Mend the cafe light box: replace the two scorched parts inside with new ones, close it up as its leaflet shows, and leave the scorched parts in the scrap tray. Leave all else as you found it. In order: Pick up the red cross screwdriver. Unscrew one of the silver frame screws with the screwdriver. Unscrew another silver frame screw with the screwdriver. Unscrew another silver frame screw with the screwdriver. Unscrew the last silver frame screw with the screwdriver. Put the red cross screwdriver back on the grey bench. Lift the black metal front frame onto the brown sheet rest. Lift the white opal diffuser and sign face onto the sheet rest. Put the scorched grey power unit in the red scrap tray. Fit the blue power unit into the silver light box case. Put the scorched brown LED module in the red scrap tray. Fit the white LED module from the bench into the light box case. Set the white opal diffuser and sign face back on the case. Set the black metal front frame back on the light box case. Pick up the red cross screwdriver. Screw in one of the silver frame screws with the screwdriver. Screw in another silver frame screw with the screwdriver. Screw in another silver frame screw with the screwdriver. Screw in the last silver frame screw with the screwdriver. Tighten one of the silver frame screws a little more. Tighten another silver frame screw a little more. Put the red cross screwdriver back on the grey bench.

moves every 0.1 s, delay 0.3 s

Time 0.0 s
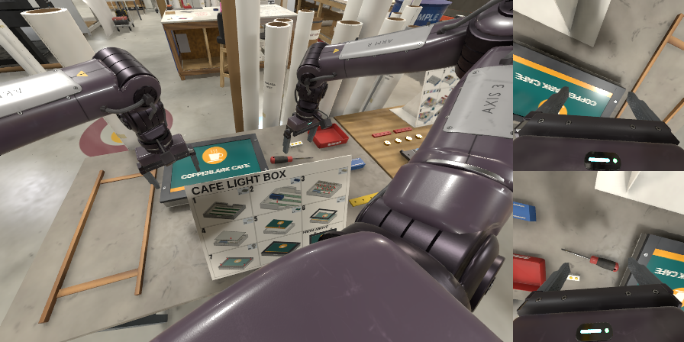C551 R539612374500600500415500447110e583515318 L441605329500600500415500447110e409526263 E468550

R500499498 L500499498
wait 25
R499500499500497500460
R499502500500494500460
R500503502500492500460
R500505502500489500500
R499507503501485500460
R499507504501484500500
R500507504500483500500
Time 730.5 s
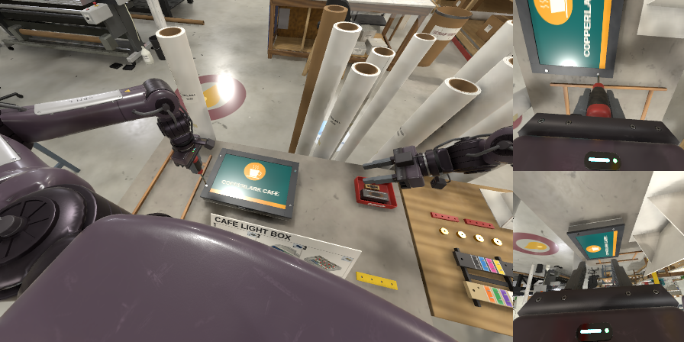C558 R585617323433571522469499405047e626556232 L443637341500600500481500402029e386551299 E523557

L501499499500455500500
L501499499500451500500
L500499499500449500500
L500499499501449500500
L500499499501449500500
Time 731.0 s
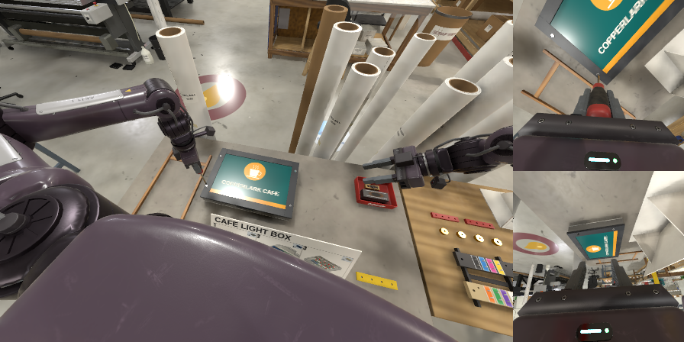C558 R585617323433571522469499405047e626556232 L444638341500600500554500416029e386552299 E523557

L500499499500449500500
L500498500500449500500
L501499499500449500500
L500499499500448500500e502497504
L499499500500448500500
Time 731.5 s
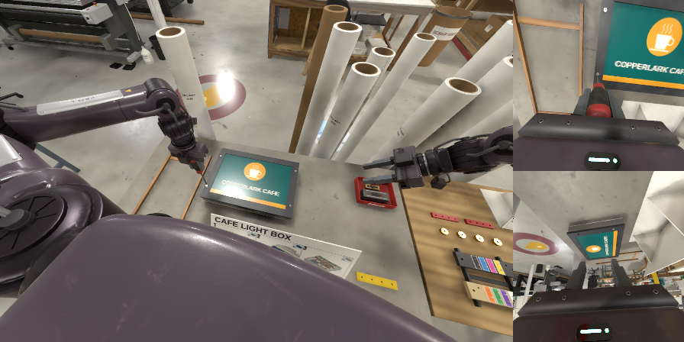C558 R585617323433571522469499405047e626556232 L444637342500600500600500508029e386552299 E523557

L499499500500449500500
L499499499500449500500
L500499499500449500500
L500499498500449500500
L499499498500448500500
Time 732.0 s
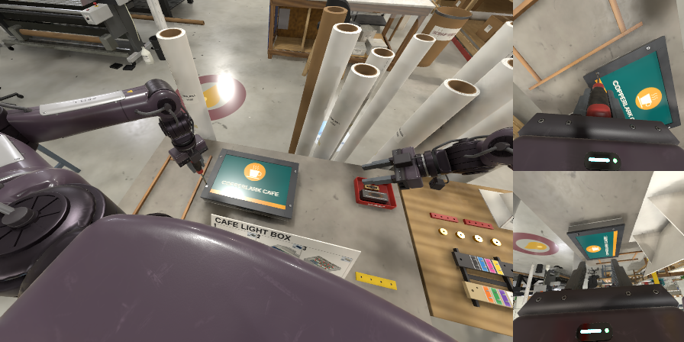C558 R585618323433571522469499405047e626556232 L443638342500600500557500582029e386553299 E523557

L499499498500448500500
L499499499501449500500
L499499498500449500500
L500499498500449500500
L500499499500449500500
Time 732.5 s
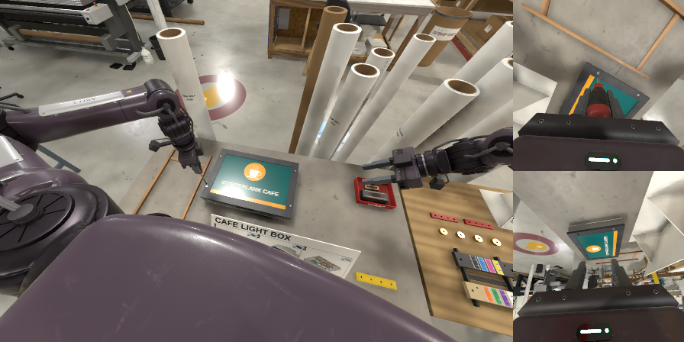C558 R585618323433571522469499405047e626556232 L443638342500600501464499593029e386553299 E523557

L500499498500453500500
L499499499500458500500
L499499499500465500500
L500499498500472500500
L500499498500481500500
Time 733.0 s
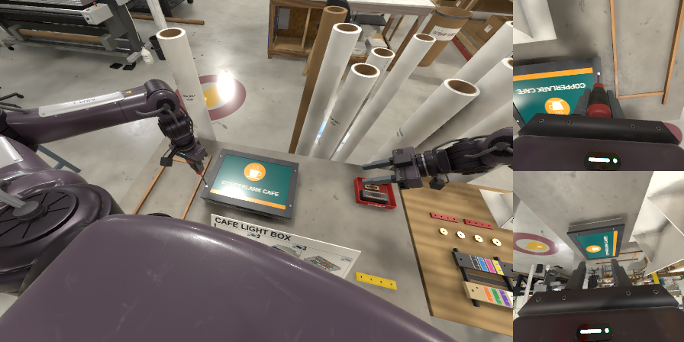C558 R585618323433571522469499405047e626556232 L443638342500600500404500528029e386553299 E523557

L500499499500488500500
L500499499500494500500
hold
hold
L500500498
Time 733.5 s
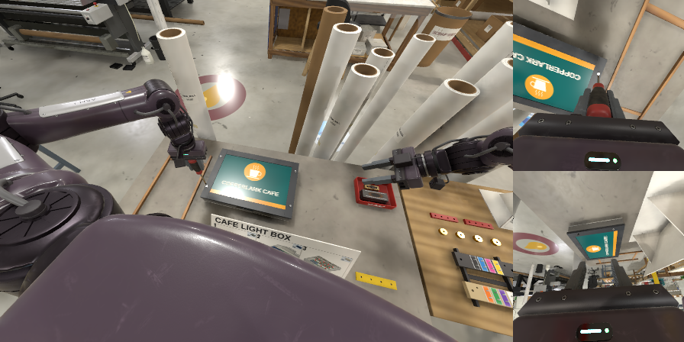C558 R585618323433571522469499405047e626556232 L443638341500600500400500495029e386553299 E523557

L500501498
L499503498
L499505498
L499506499
L500505499
L500504499
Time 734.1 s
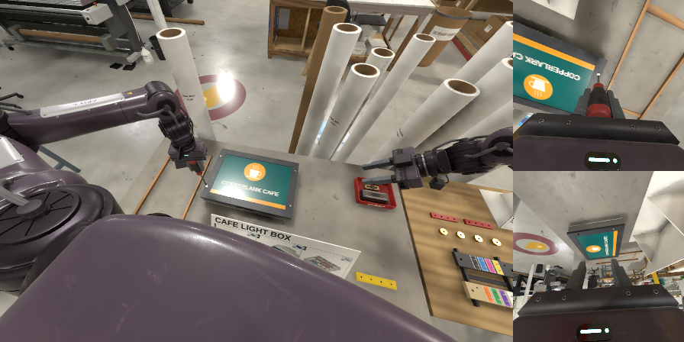C558 R585618323433571522469499405047e626556232 L443640341500600500400499496029e386554299 E523557

L500502499
L500501499501504500500
L500501499501509500500
L500501499500517500500
L500501499500524500500
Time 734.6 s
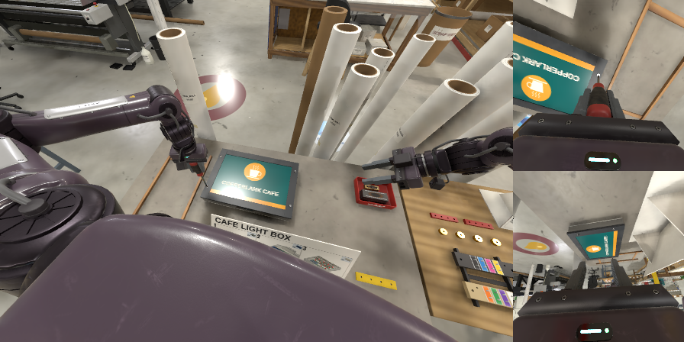C558 R585618323433571522469499405047e626556232 L443642341500600500400500498029e386554299 E523557

L500500500500532500500
L500500500500539500500
L500500500501545500500
L501500499501549500500
L501500500501551500500
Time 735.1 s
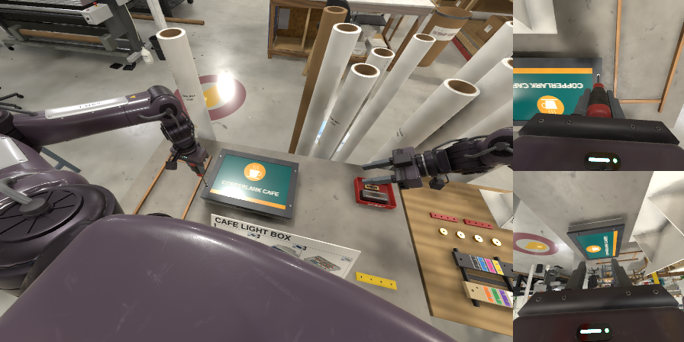C558 R585618323432571522469499405047e626556232 L443642342500600499412500547029e386554299 E523557

L501500500501551499500
L501500500500551499500
L502500500501552499500
L502500499501552499500
L502500499501551499500
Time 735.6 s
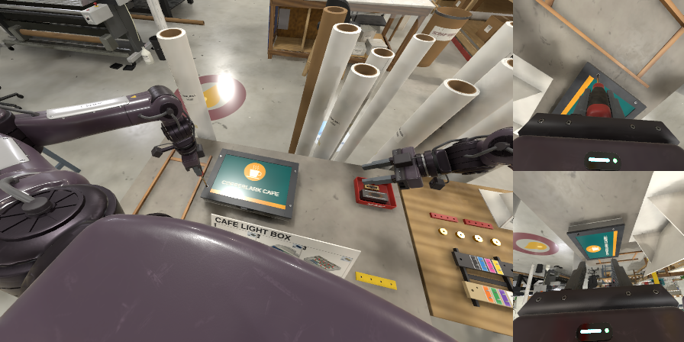C558 R585618323433571522469499405047e626556232 L443642342500600499488500599029e387555300 E523557

L502500499501551499500
L502500499501551499500
L502500499500552499500e500496501
L501500500500552498500
L501500499500551498500
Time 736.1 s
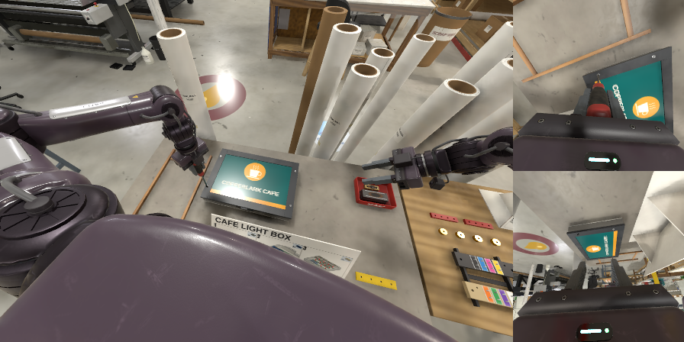C558 R585618323433571522469499405047e626556232 L443642342499600500576501565029e387555300 E523557

L502500499501551498500
L502500499501551498500
L501500499500551498500
L501500499500552498500
L501500498500551498500
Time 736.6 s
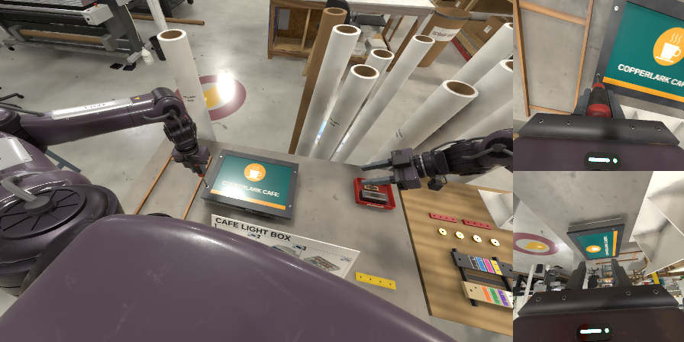C558 R585620323433571522469499405047e626557232 L443644342499600500593501464029e387555301 E523557

L501500498500551498500
L500500498500551499500
L500500498500547499500
L500500498500542499500
L500500498500535499500
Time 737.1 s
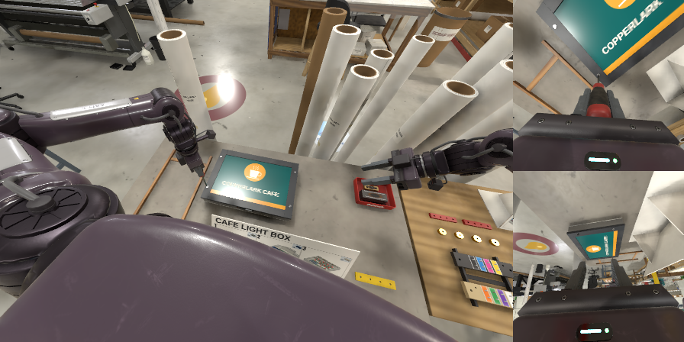C558 R585619323433571522469499405047e626557232 L443644341499600500523500403029e387555300 E523557

L500500498500528499500
L501500499500520499500
L501500499500512499500
L501500499500506499500
hold
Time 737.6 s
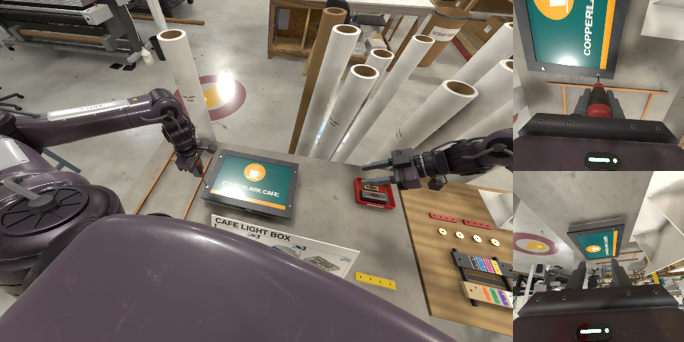C558 R585619323433571522469499405047e626557232 L443644341499600500472500404029e386555299 E523557

hold
L500496499
L500492499
L500489499
L500490498500499500500
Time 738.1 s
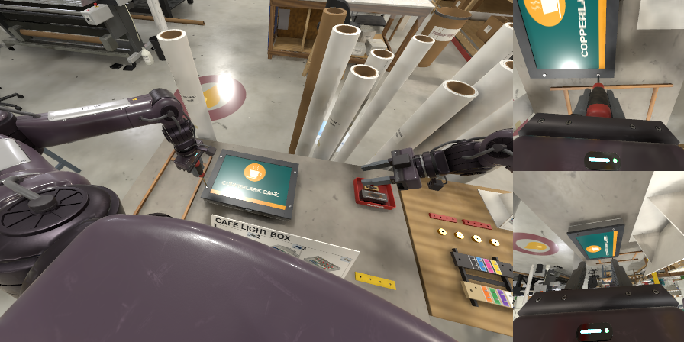C558 R585620323433571522469499405047e626557232 L443643341499600500466500406029e386555299 E523557

R500499498 L500493498500495500500
L500497499500490500500
L500499499500483500500
L501499498500477500500
L501499498500469500500
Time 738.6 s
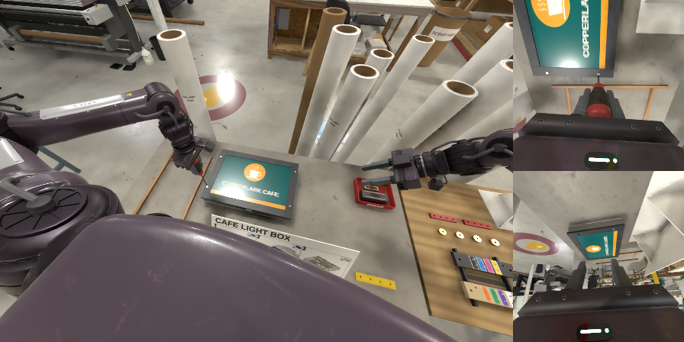C558 R585619323433571522469499405047e626557232 L443640341500600500474500403029e386554298 E523557

L500499499500461500500
L500499499500455500500
L500499499500451500500
L500499499500449500500
L500500499500449500500
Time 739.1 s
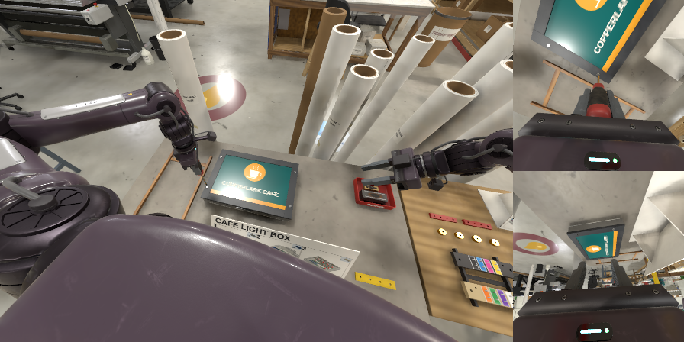C558 R585619323433571522469499405047e626557232 L444640341500600500538500407029e386554299 E523557

L500499500500449500500
L500499500500449500500
L500499499500449500500
L500499499500448500500
L499499499500448500500
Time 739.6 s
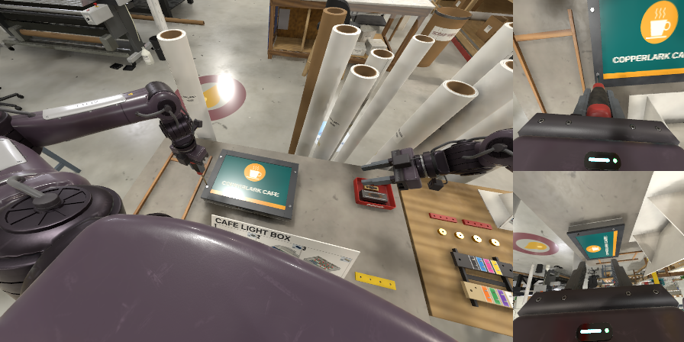C558 R585619323433571522469499405047e626557232 L444640342500600500598500479029e386555299 E523557

L499500499500449500500
L499499500500449500500
L500499500500449500500
L500499499500449500500
L500499498500448500500
